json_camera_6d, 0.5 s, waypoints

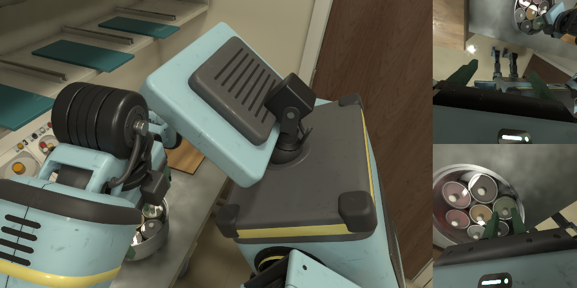R -180 164 821, -4 78 63, 79 -36 49, 27. L -108 109 459, 2 64 77, 33 -73 60, 110. Base. Camera 1582, 4 -78 -63
{"right": {"position": [-0.180, 0.164, 0.821], "rotation": [-0.610, -0.514, 0.603, 0.792, -0.360, 0.494], "gripper": 0.027}, "left": {"position": [-0.108, 0.109, 0.459], "rotation": [-0.944, -0.238, 0.228, 0.329, -0.733, 0.596], "gripper": 0.110}, "base": [0.000, 0.000, 0.000]}

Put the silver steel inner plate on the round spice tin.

{"right": {"position": [-0.168, 0.100, 0.844], "rotation": [-0.608, -0.516, 0.603, 0.793, -0.355, 0.495], "gripper": 0.034}, "left": {"position": [-0.108, 0.109, 0.459], "rotation": [-0.944, -0.238, 0.228, 0.328, -0.728, 0.601], "gripper": 0.110}, "base": [0.000, -0.001, 0.000]}
